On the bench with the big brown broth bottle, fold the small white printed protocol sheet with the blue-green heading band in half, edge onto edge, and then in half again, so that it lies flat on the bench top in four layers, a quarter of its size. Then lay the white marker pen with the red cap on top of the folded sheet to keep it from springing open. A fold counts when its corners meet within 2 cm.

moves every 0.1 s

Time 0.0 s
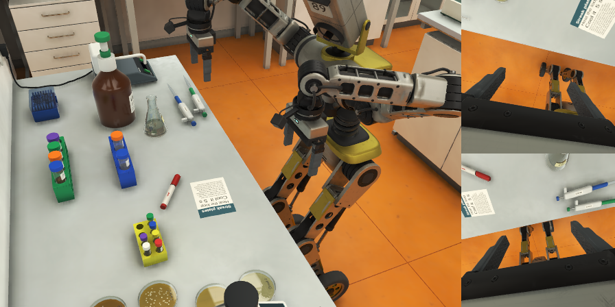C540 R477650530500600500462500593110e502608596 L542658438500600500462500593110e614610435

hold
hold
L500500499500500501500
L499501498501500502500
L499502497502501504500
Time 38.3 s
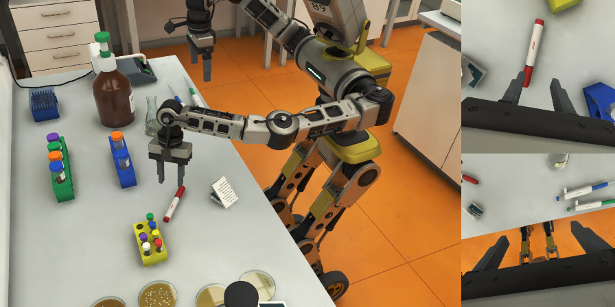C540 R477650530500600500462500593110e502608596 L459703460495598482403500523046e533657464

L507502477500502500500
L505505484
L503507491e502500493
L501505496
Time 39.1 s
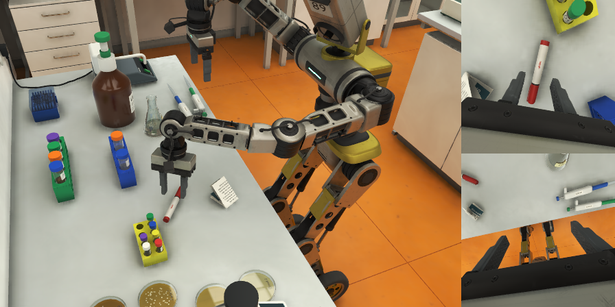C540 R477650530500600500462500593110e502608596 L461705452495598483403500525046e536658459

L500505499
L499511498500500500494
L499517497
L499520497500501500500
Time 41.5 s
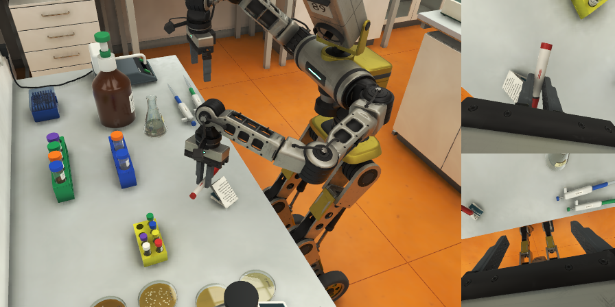C540 R477650530500600500462500593110e502608596 L485696455490598484413499549016e554660435

L541498507501514499500e530496478
L530503506500510499500
L519504504500506499500
L509503502
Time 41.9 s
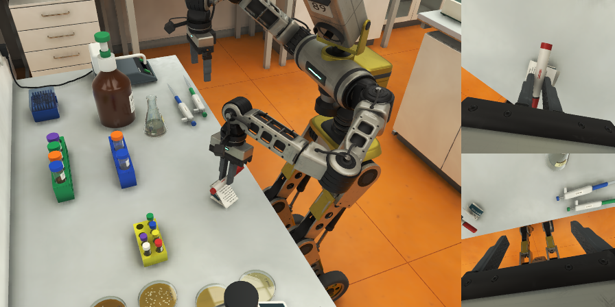C540 R477650530500600500462500593110e502608596 L498696457488598486421500562016e565659428

hold
hold
hold
L497506502
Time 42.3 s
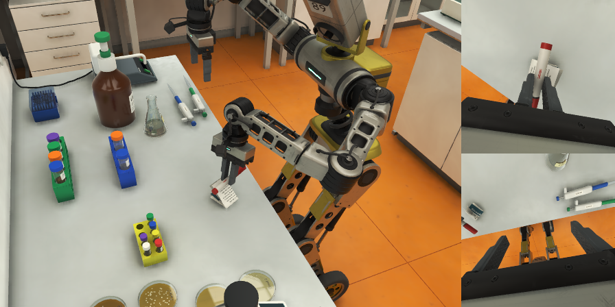C540 R477650530500600500462500593110e502608596 L499697457489598486422500562016e565660428

L494512504
L491517507
L490518509
L490518508
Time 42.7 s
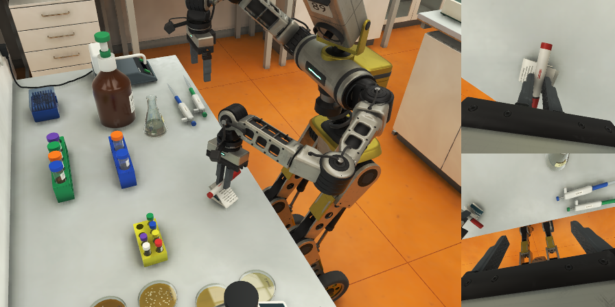C540 R477650530500600500462500593110e502608596 L495704460489598486422500562016e562663430

L491517507
L492516506
L494515505
L497514503
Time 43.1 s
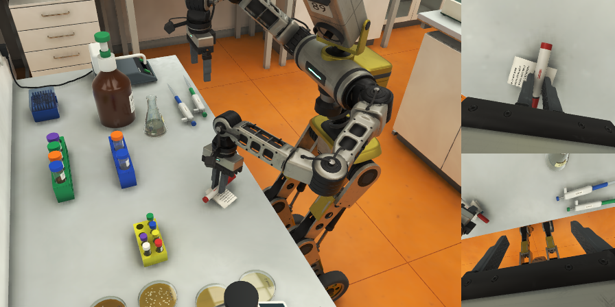C540 R477650530500600500462500593110e502608596 L492711463489598486422500562016e559666433

L498511502
L498508501
L499506500
L500503500
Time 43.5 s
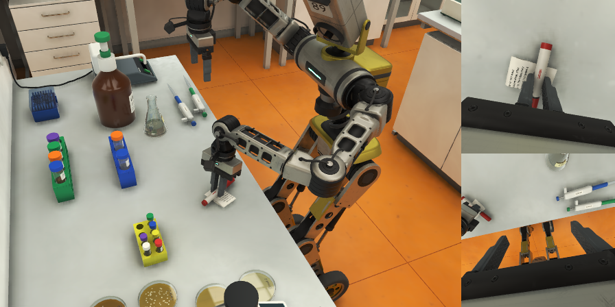C540 R477650530500600500462500593110e502608596 L491715463489598486422500562016e559668433

L500501500
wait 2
L500500500500500500510
L500500500500500500508
hold
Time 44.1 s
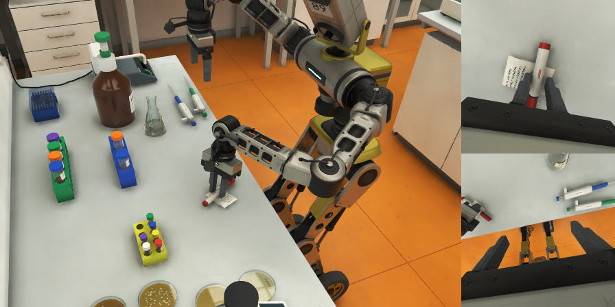C540 R477650530500600500462500593110e502608596 L491715463489598486422500562024e559668433

hold
hold
hold
L500498500
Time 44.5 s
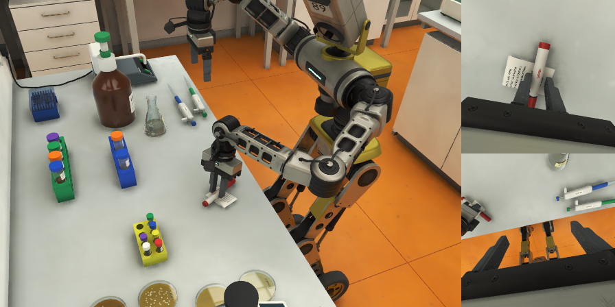C540 R477650530500600500462500593110e502608596 L491715463489598486422500562024e559668433

L500495501
L501488501
L501480501
L504472501500500500512e499485498
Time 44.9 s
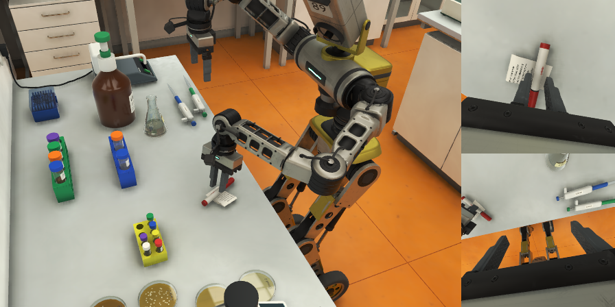C540 R477650530500600500462500593110e502608596 L492708464489598486422500562027e558666433

L509465502e502483496
L518464504500500500530e507479493
L528468507e512474490
L529476507500500499533e515475490
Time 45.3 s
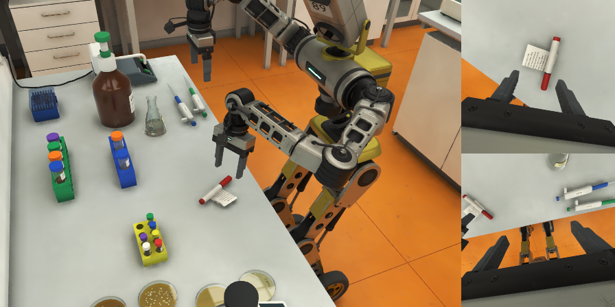C540 R477650530500600500462500593110e502608596 L501693466488598486422500562081e562656430

L522484506e512480493
L513491504501500499514e508485496
hold
L501499500500500500500
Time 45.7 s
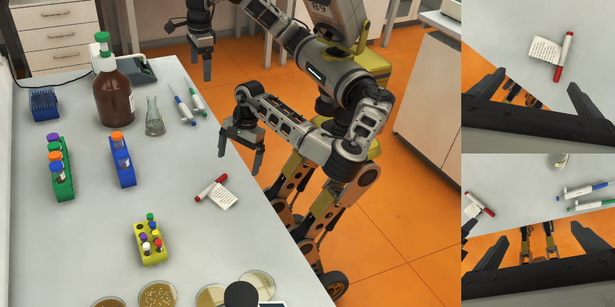C540 R477650530500600500462500593110e502608596 L506690467489598486422500562110e565650428

hold
hold
hold
hold
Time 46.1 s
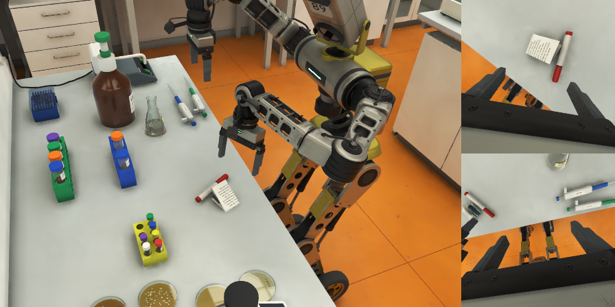C540 R477650530500600500462500593110e502608596 L506690467489598486422500562110e565650428

hold
hold
hold
hold
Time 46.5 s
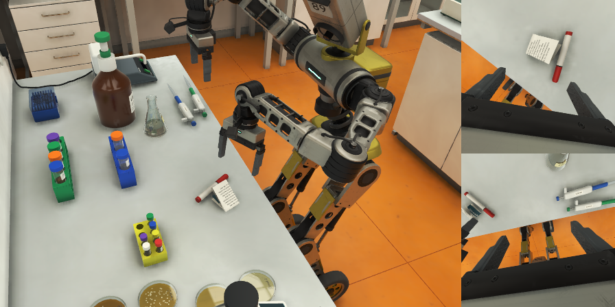C540 R477650530500600500462500593110e502608596 L506690467489598486422500562110e565650428

hold
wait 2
L496502500500500499492
L491503501501500498469
L484505502501500496500
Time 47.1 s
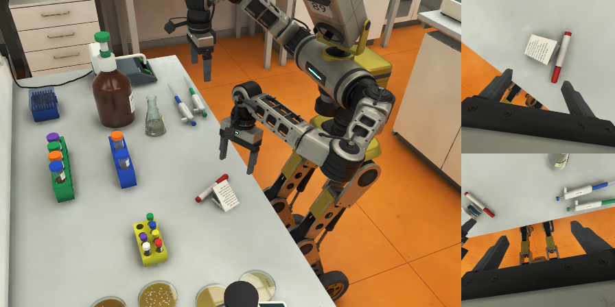C540 R477650530500600500462500593110e502608596 L504690467490599487422501562079e564650429

L478507503501500494474
L474510503502500493500
L472511503502500493482
L475514502502500493500
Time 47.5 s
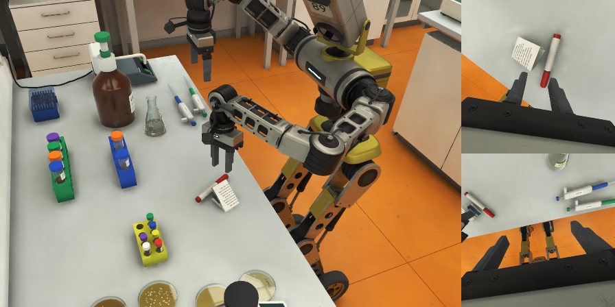C540 R477650530500600500462500593110e502608596 L493694468501599489422507562035e553651437

L479517502502500494495
L486516501501500495500
L492512501501500497500
L497507501
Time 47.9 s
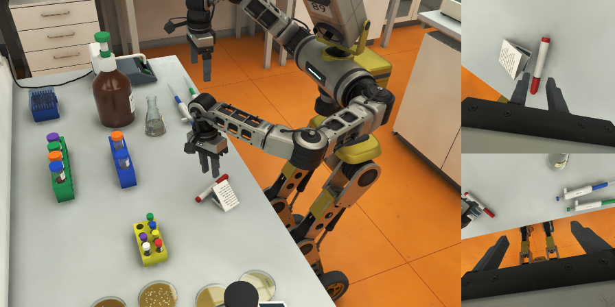C540 R477650530500600500462500593110e502608596 L486701469509599492423512563030e546654443

L499502500500500500500
hold
hold
L500505499
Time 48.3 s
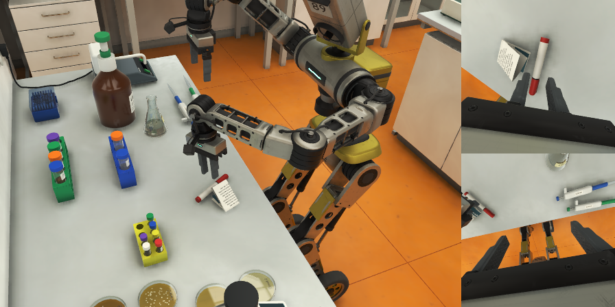C540 R477650530500600500462500593110e502608596 L486702469509599492423512563030e546654443

L501511499
L502518498
L502522498
L502522498
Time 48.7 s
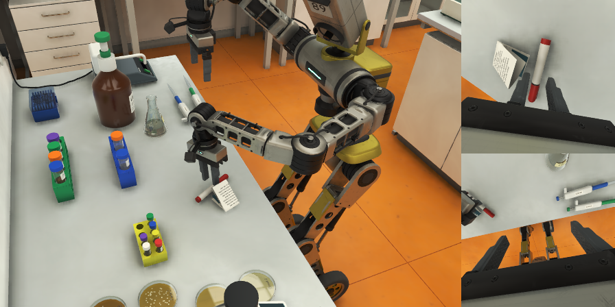C540 R477650530500600500462500593110e502608596 L487709468509599492423512563030e547658442

L502519498e502505498
L501513498
L500507499
L500504500
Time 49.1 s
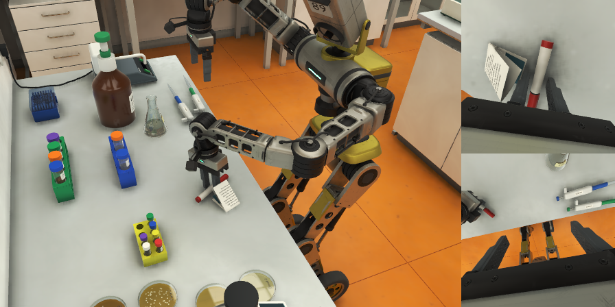C540 R477650530500600500462500593110e502608596 L487715468509599492423512563030e548660442

hold
hold
L500500500500500500482
hold
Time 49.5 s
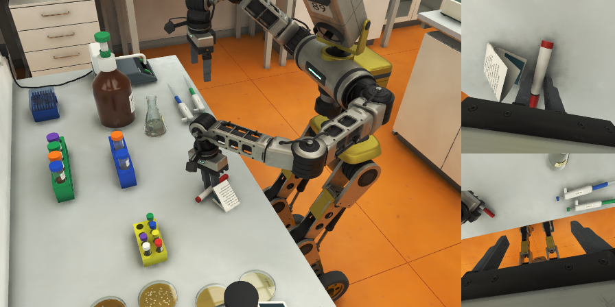C540 R477650530500600500462500593110e502608596 L487715468509599492423512563016e548660442

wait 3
L500500500500500500495
hold
hold
L500494501
L499487501
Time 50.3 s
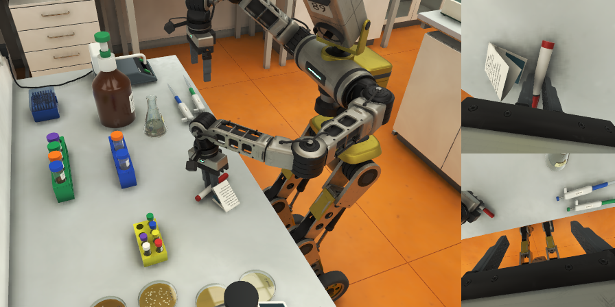C540 R477650530500600500462500593110e502608596 L487713468509599492423512563016e548660442

L498478502
L498470502
L501468498500501500500
L507472492500503500500
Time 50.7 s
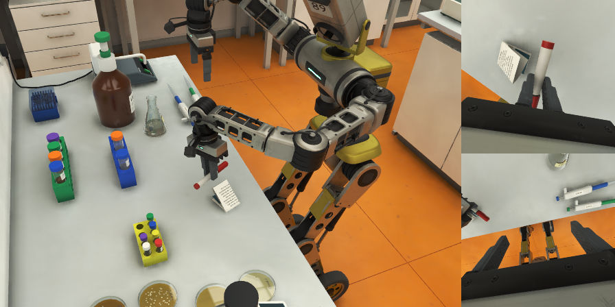C540 R477650530500600500462500593110e502608596 L487701467509599492424512564016e547655442

L515482484500505500500
L521492478500507499500
L523499475500508499500
L522503476500507500500e526498480
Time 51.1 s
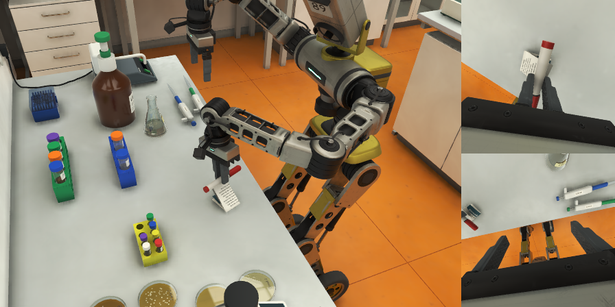C540 R477650530500600500462500593110e502608596 L496698458508599491431512571016e555653435

L517504481500505500500e521498485
L511502488500503499500e512500492
L505501495500502499500e504503497
Le502500499
